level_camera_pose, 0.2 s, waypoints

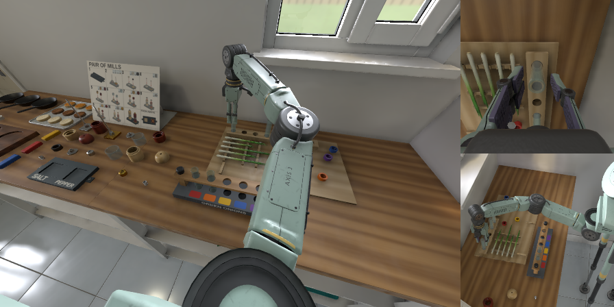R 16 395 635, 0 100 0, 25 0 97, 44. Base. Camera 500, 0 71 71, 100 0 0
R504599409500600500525500597044 B500500500

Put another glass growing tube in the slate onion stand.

R504599409500600500525500597019
